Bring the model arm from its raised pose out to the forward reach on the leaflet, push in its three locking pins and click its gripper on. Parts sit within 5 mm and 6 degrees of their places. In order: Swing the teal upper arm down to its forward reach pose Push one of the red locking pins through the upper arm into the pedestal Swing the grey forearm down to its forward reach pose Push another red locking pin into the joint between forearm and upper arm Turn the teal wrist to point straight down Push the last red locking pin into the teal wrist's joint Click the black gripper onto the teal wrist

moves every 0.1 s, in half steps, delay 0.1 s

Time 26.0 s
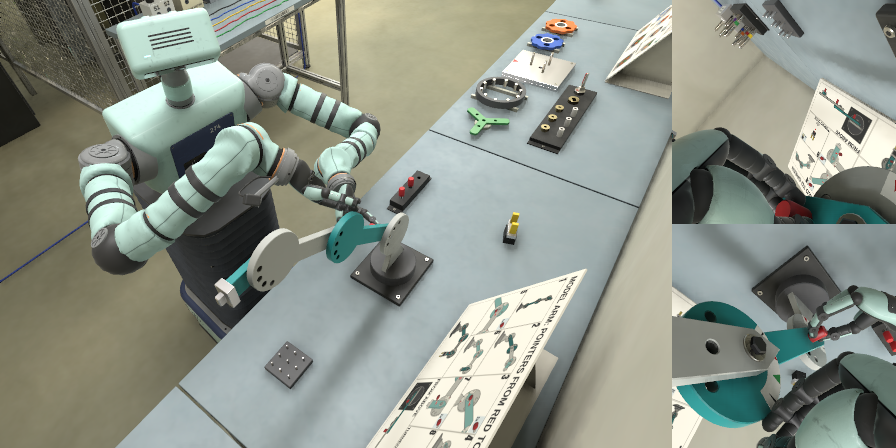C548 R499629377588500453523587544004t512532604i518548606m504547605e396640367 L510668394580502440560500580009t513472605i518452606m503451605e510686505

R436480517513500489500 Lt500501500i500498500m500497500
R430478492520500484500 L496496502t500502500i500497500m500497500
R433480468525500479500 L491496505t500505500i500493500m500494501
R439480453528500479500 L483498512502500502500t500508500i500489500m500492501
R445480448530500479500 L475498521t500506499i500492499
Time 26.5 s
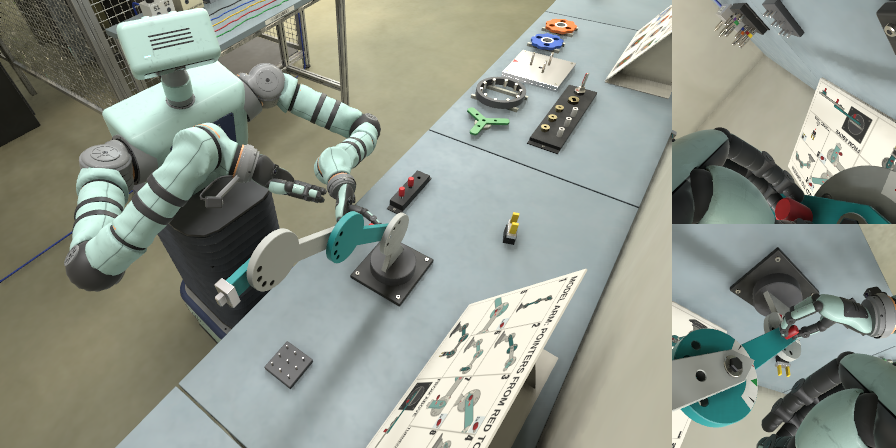C548 R483625377588496453534576556003t512532604i518547606m504547605e383646361 L509667394580502440560500580017t513476605i518447606m503446605e510686505

R447480448528502479500 L480498534503500506500i500496500
R447480448528502479500 L489500541508498515500
R449478448530504481500 L507500545514496522500
R451478448530504481500 L521500545515496528500
R453478451528504481500 L527502545517496530500
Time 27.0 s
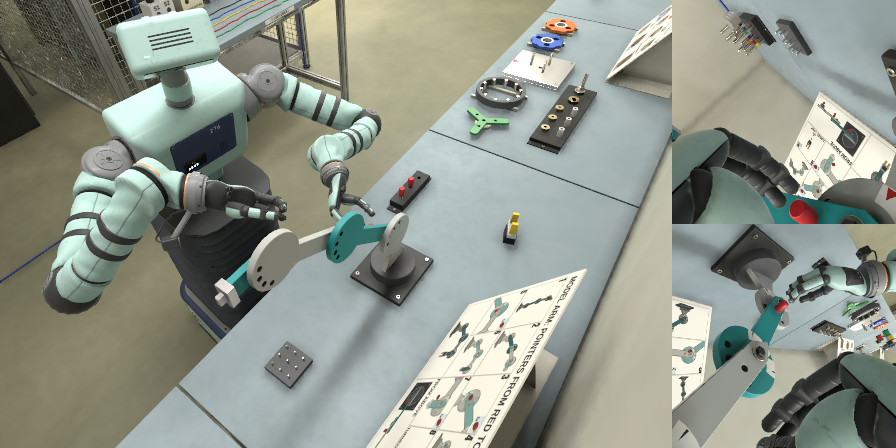C548 R468620362586494450546549574003t512532604i518547606m504547605e369657358 L506668403580515442559501581029t513481604i518440606m503440606e512684511

R453478451530506483500 L527504545519496530500
R453478451530506483500 L527502545519494530500
R455478451530506483500e489528505 L527502545519494530500
R457478451530508485500e495524506 L529504545519496530500
R459478451530508485500e494518503 L529504545517496530500
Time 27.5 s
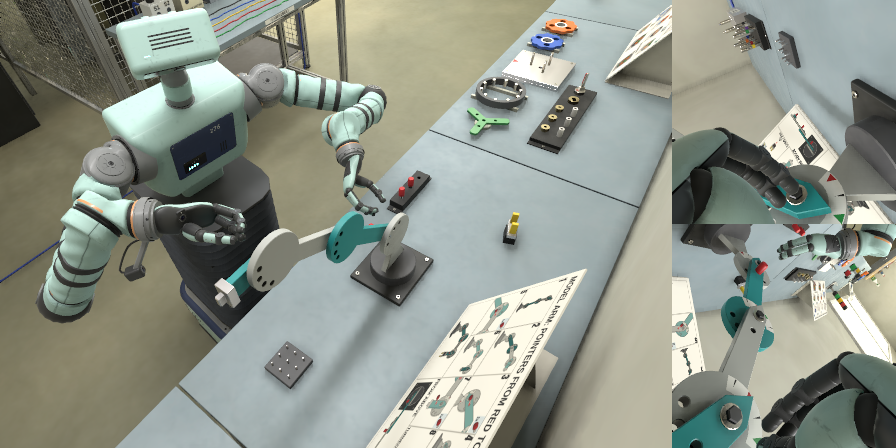C548 R455614347583495444555517581003t512532604i518547606m504547605e361666359 L514671416573547450554504584029t513482604i518440606m503440606e516672523

R467482454528508485500 L529504545517496530500
R477484455524506487500 L529502544519496530500
R499492458515504492500 L529502544519494530500
R520502464508504497500 L529504545519494530500
R525510473 L531504546519496532500
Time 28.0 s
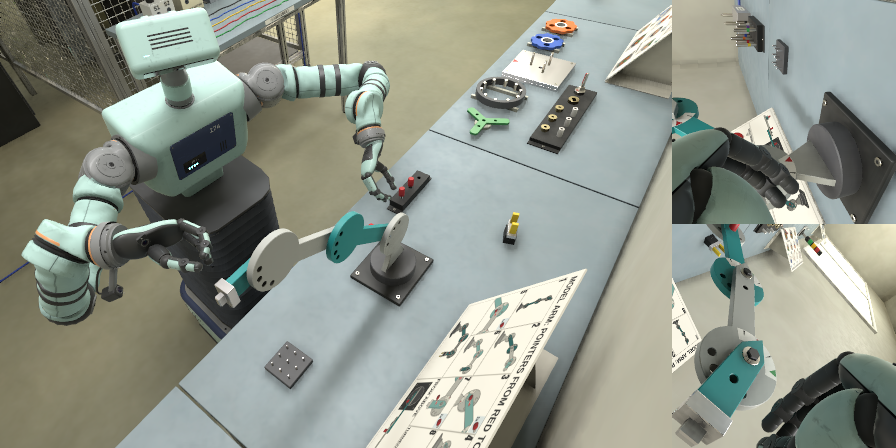C548 R448611334580500439560491579003t512532604i518547606m504547605e361668359 L522674429557573463550505587029t513482604i518440606m503440606e516660534

R520520480502502498500 L531504546519496532500
R506532485507500495500 L529506545517496530500
R493542487509500491500 L527506543517496530500
R489548487511502489500 L528506541519494530500
R489550487513500489500 L532506542519494530500
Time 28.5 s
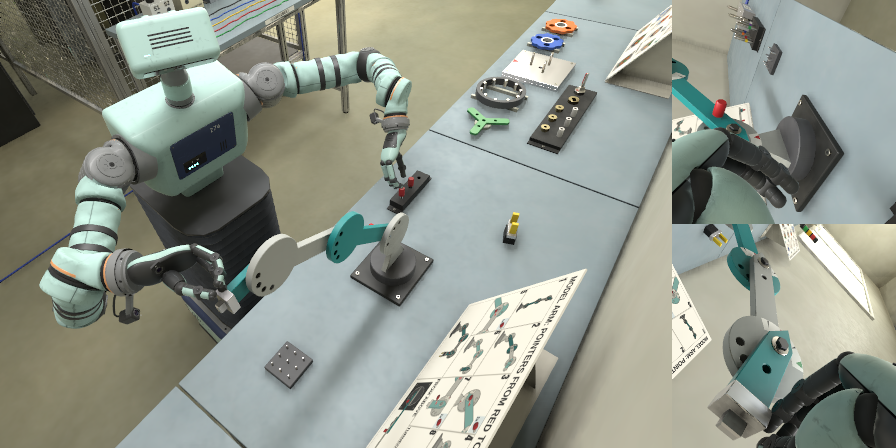C548 R452618327579500439560484578003t512532604i518547605m504547605e364674361 L529676442533592479545504589029t513482604i518440606m503440606e515654540

R491550489513500489500i500501500 L531506544519496530500
R493548491513500489500 L529508544519496528500
R493548493513500489500 L526512539515496526500
R494550495513500489500e509552527 L521520532513496524500
R496550496513500489500e513552530 L514534522510498515500
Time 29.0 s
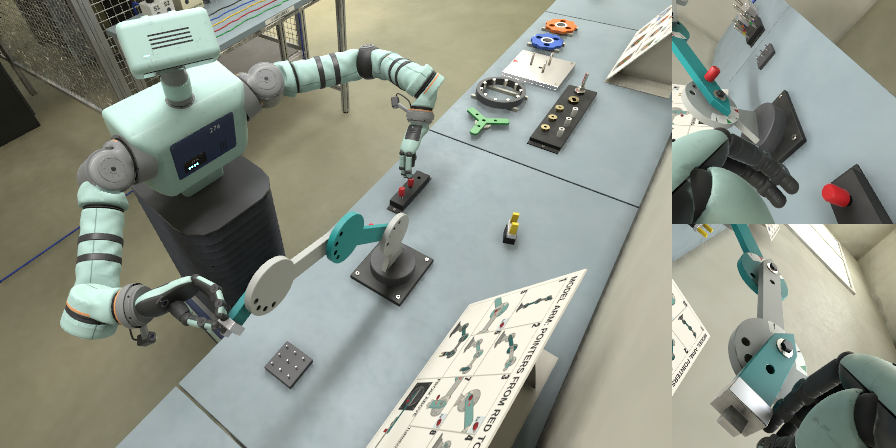C548 R450632324579500439558468575003t512532604i518547605m504547605e363688366 L537680454507600496540501591029t513482604i518440606m503440606e515652540

R496548498513500489500 L507546511
R498536500511500493500 L501544506502500500500
R498522502507500495500 L498536502
R498510502 L498526502
L498514500
